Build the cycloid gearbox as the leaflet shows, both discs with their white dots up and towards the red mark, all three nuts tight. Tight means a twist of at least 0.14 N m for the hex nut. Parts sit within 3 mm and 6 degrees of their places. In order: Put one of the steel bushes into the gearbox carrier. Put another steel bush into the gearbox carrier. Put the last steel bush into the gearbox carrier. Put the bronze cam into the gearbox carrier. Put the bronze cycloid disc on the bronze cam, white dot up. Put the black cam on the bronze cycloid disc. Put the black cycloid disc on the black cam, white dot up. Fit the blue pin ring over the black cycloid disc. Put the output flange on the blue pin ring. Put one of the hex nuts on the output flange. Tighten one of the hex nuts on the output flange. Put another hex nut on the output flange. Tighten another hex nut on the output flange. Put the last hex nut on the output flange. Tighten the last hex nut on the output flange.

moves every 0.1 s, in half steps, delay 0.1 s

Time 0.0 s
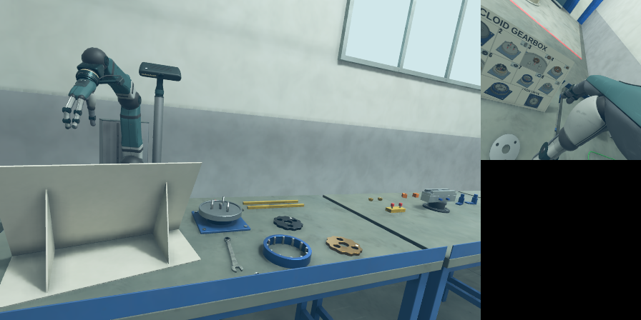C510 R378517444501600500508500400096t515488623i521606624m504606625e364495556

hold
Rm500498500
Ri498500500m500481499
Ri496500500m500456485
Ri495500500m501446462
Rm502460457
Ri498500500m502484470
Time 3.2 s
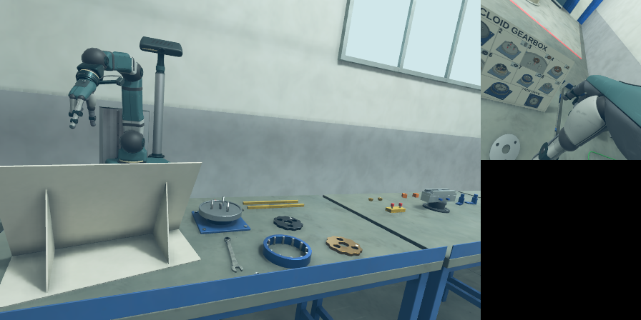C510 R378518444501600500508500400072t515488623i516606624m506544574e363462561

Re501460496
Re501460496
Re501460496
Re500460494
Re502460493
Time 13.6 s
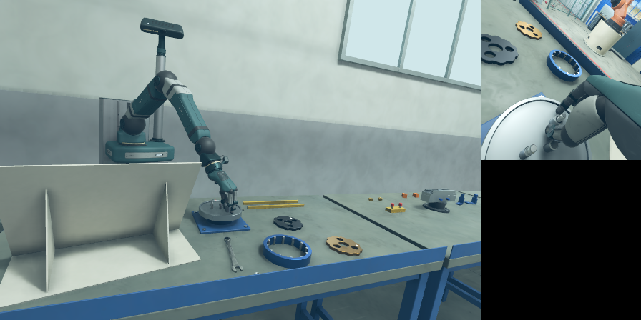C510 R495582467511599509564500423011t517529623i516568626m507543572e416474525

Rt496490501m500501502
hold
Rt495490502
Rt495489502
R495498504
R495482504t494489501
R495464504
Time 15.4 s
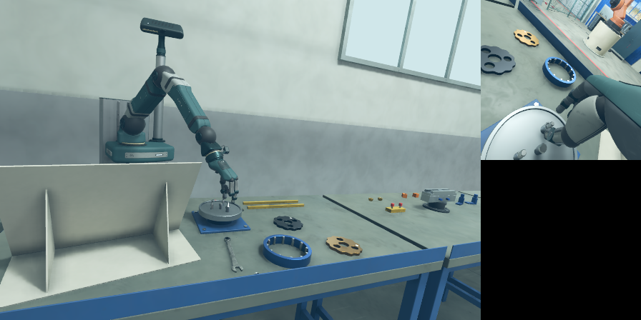C510 R494573467511599509564500423023t515521626i516575627m506543582e413469528

Rt500477496i505521496m499553527
Rt500487497m501534507
Rm501517500
hold
hold
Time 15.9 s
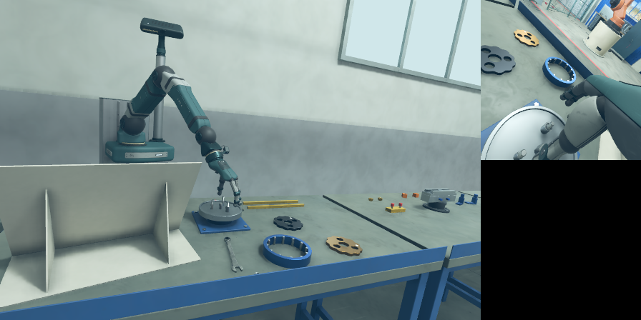C510 R494573467511599509564500423096t515488623i521602625m504601626e413469528

R482490491499500503500t500513501i500493500m500491499
R461480479497500505500t500517501i500490500m500488499
R439466468498502507500t500515501i500489500m500488500
R423456458497502509500t500513500i500490499m500487500
R415450452495502510500t500513500i500489500m500488500
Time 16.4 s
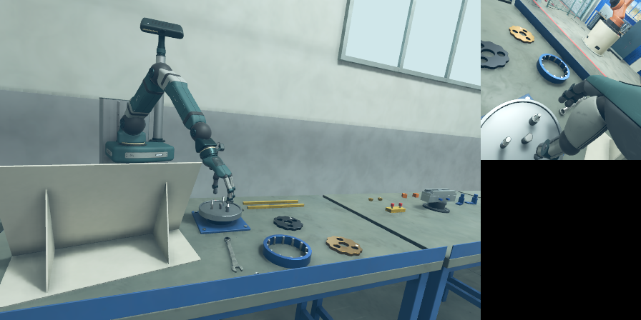C510 R486568463508599507563501423075t515503624i521592626m504594625e408465528

R408450451497502511500t500512500i500488500m500488500
R408450451497504511500t500511500i500488500m500488500
R407450449497504511500t500509500i500488500m500488500
R407448449497502511500t500500499i500498500m500499500
R407448449498502513500t501510498i500493499m500497499
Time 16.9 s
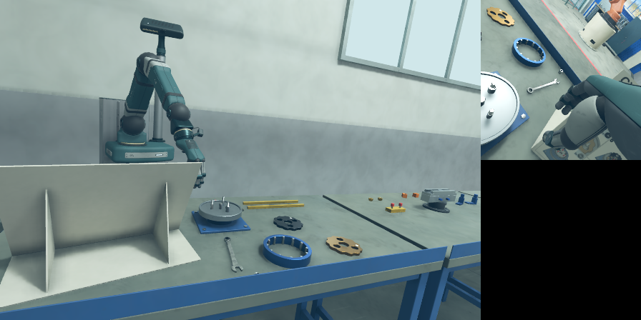C510 R462555450498600504561504421038t515521624i521574625m504574625e395457528

R407450449500504513500t500502500i500497500m500496500
R406450447499504511500t500502500m500496500
R406450447499504511500t500500501i500499500m500500501
R405450449500502513500t501512498i500492498m500498499
R405450449500502513500t500502500i500497500m500499500
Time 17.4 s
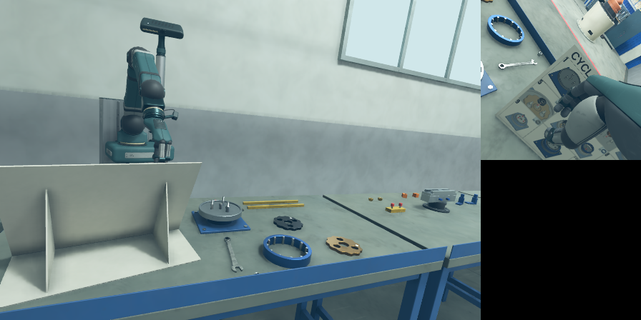C510 R437541436488599503558510419030t515525624i521569625m504571625e385453528

R405450449501504510500t499497501i500502501
R410452450501504510500
R415454452501502510500
R433466463
R454478477501500504500
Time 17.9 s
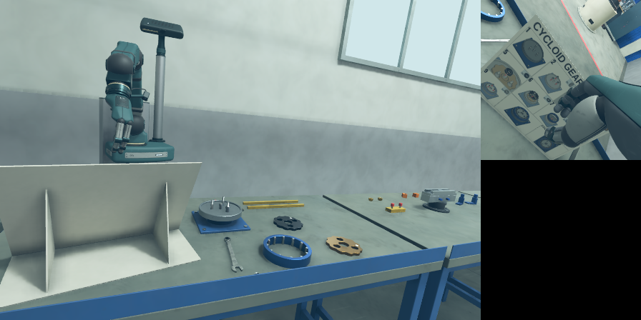C510 R413527423478598504555516418029t515525625i521568626m504570625e378453524

R477490489501500504500
hold
R497500499
hold
hold
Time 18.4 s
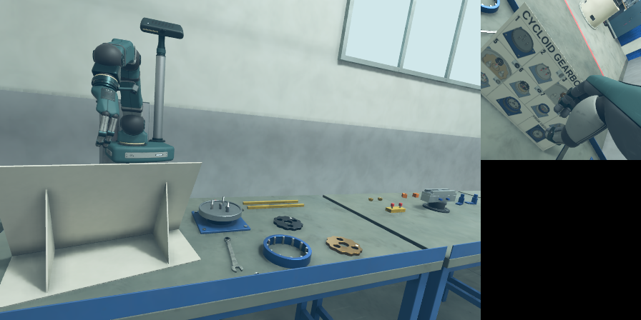C510 R407524420476597505554518418029t515525625i521569626m504570625e376454523

hold
B504500500
B514500500
B529500500
B542500500
B551500500
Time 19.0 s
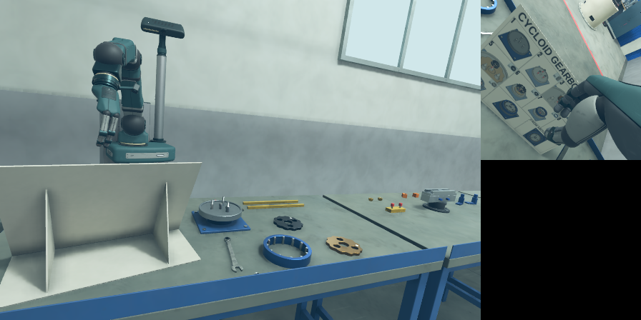C510 R410524415476597505554517418029t515525625i521569626m504570625e380454518

B556500500
B557500500
B552500500
B544500500
B532500500
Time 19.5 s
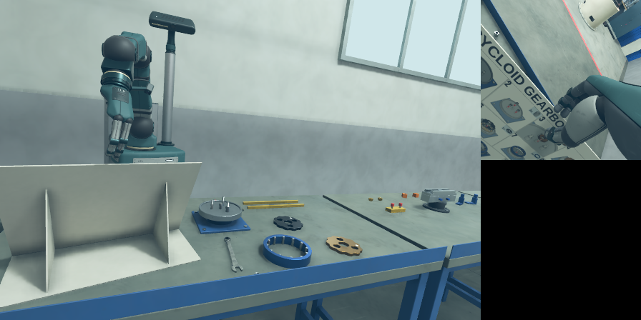C510 R429525392476597505554518418029t515525625i521569626m504570625e398454495

B517500500
hold
hold
hold
hold
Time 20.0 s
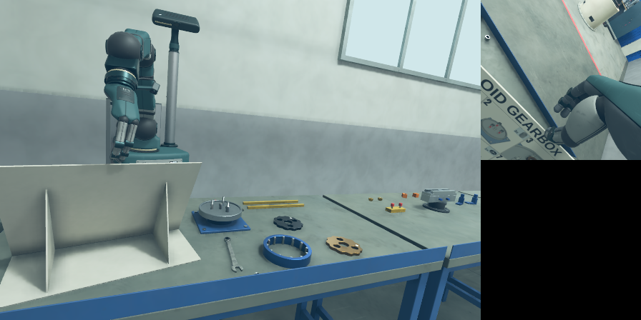C510 R434524385476597505554517418029t515525625i521569626m504570625e404454488

hold
hold
hold
hold
R496514506
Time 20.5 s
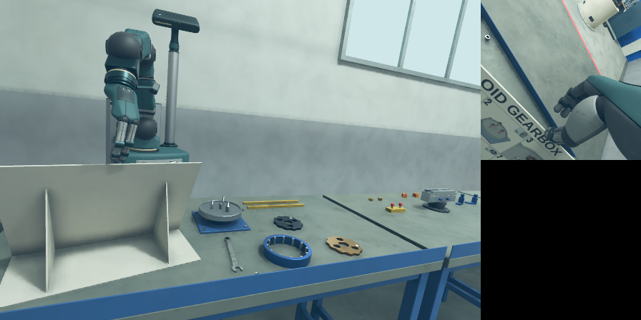C510 R435524385476597505554517418029t515525625i521569626m504570625e404454488

R491528511
R488536515
R486538515
R487536513500502500500
R491530509
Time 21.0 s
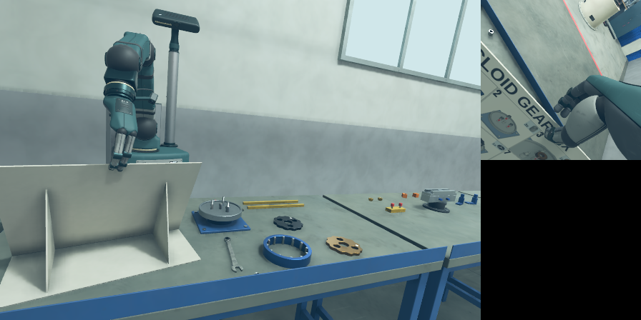C510 R433531388476597505554518418029t515525625i521569626m504570625e403453490

R494516506
R499504503
hold
hold
Rt500507500i500494500m500496501
hold
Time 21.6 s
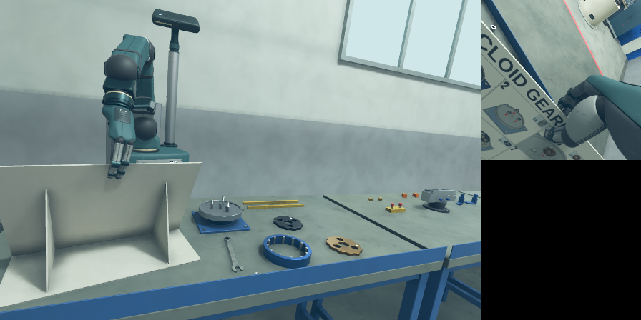C510 R431536389476597505553517417029t515525625i521569626m504570625e403452490

Rt500506500i500493500m500495500
Rt500506500i500493500m500494500
Rt500505500i500494500m500494500
Rt500506500i500493500m500494500
Rt500506499i500493499m500494499
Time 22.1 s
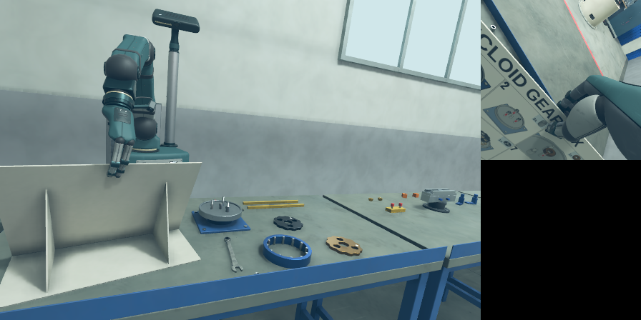C510 R431536389476597505553518417010t515534625i521558626m504562626e403452490

Rt500504499i500494499m500494499
Rt500500499m500494500
Ri500499500m500495500
Rt500505498i500496498m500499499
Rt502518494i499489495m500497497
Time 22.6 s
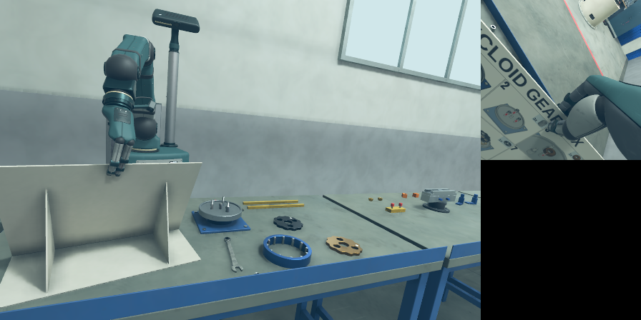C510 R431536389476597505553518417001t515536624i521553626m504553626e403452490

Rt503527489i499483493m500494496
R499498503t504529487i498481491m500492495
R493492511m501491495
R486486521498500501500i502480490
R482482529
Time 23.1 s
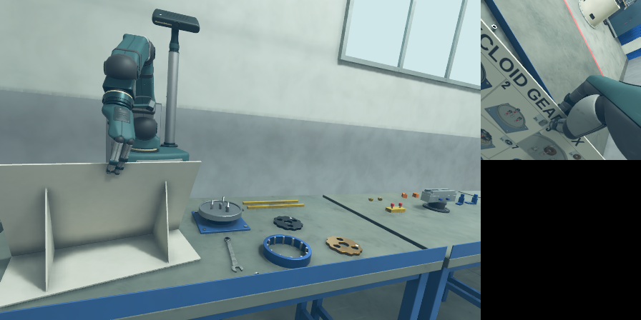C510 R430535391476597505553518417000t515540624i521552625m504554625e402452491

R479480532499498503500
R479480532
R480480534
R478480535
R478478535499500503500
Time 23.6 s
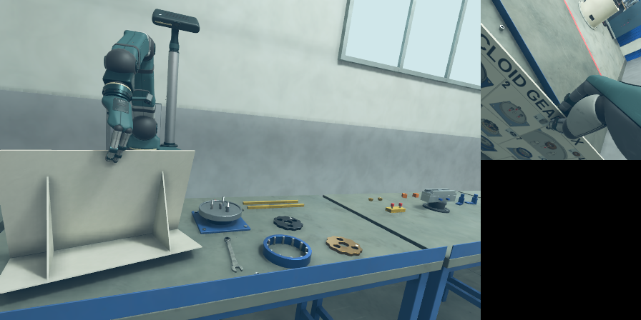C510 R425530399475597504553517417000t515540624i521551625m505553624e399446500

R478468530
R485456524500502500500
R508454512503508495500
R532462502507516489500
R551478496510524484500
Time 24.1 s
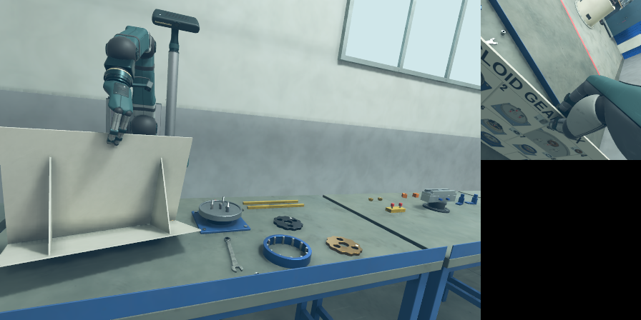C510 R423520406477597505550516415000t515540624i521551625m505553624e396443509

R561490492508530480500
R563494494508532480500
R558498498509528482500
R544512498506520487500i499482491m500493497
R527526499503514491500
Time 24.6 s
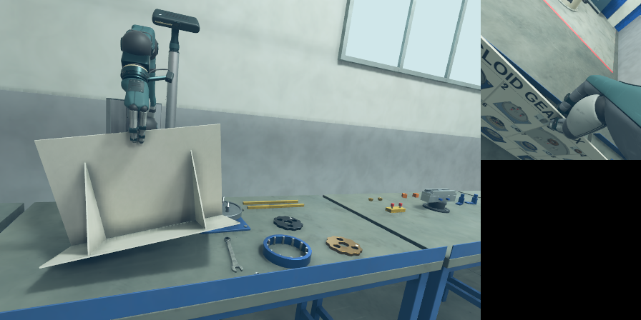C510 R439519405496599517530517406000t515540624i521551625m505553624e400445505

R515530501
R506526500
R504522494
R504520488
R508516479
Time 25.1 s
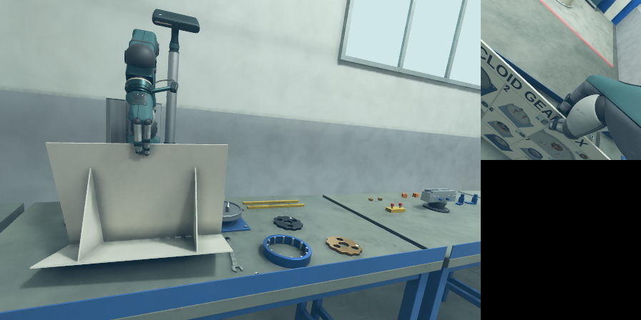C510 R442526404500598518526517405000t515540624i519551625m505552624e402446502

R510512472
R509510470
R509510470
R510510472
R510510472i500480490m500495498
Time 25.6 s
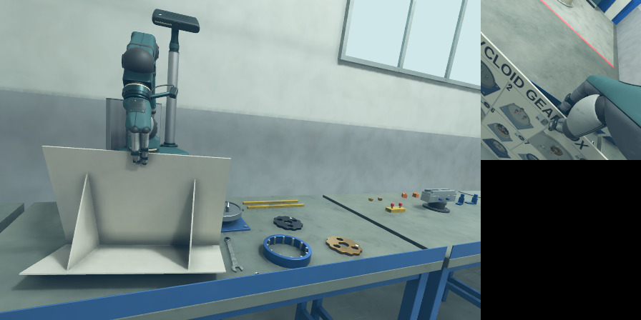C510 R444530396499598518526518405000t515540624i519552625m505552624e404450495

R510512473
R509512476
R508510479
R508510479
R508510480
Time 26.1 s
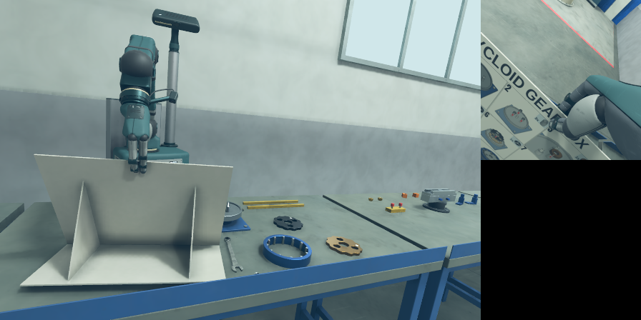C510 R446533389499598518526518405000t516540624i520552625m505552624e406455488

R507510483
R505506490
hold
hold
hold
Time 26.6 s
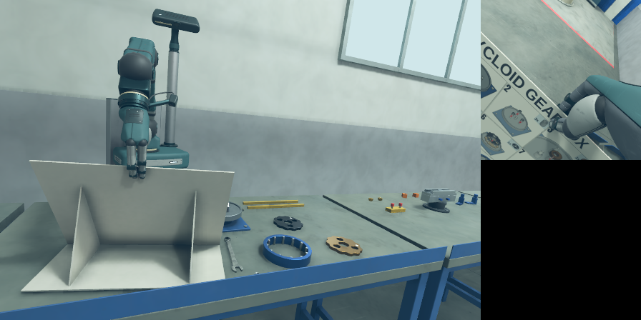C510 R446535386499598518526518405000t516540624i520553626m505552625e408457484

R503500501t501514495i500489496m500497499
R503500501500500500500t501500500i500499500m500499500
Rt500498500i500502500m500502500
Rt500496500i500505500m500504500
Rt500490500i500511500m500511500
Rt500486500i500517499m500512500
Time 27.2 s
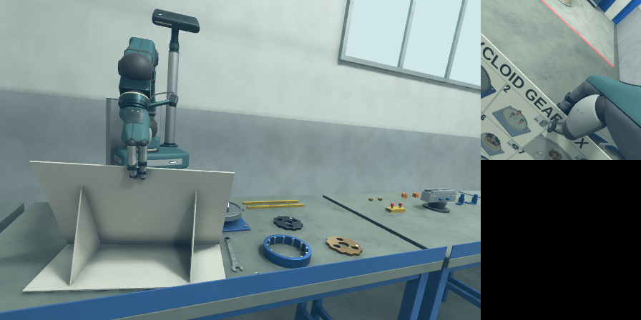C510 R447535386499598518526518405003t516538624i521556626m505555625e408457484

Ri500513499m500513500
Rt499494500i500505499m500507500
Rm500502500
Ri500498500
hold
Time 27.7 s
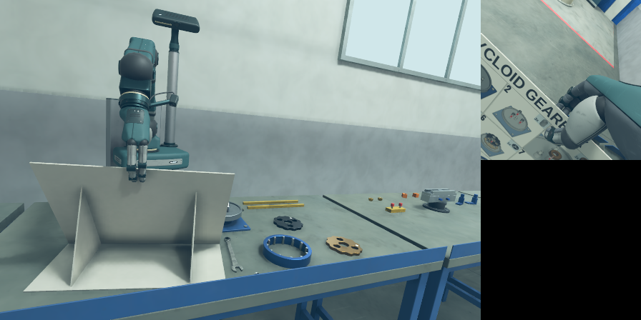C510 R447535386499598518526517405030t515524624i521570625m504569625e408457484

hold
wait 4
R501492496
R504476486
R506462479
R506456475
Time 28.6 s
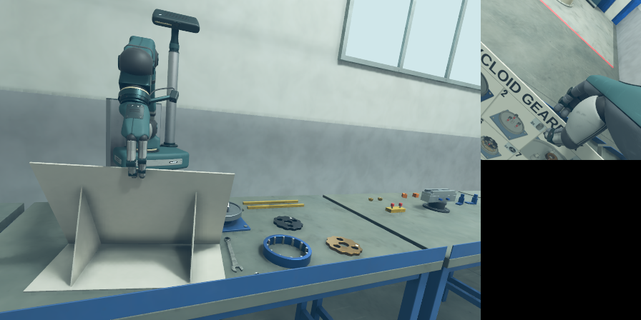C510 R447531384499598518526517405030t515524624i521569625m504569625e408458484

R506456475
R505460477
R504474486
R502488493
hold
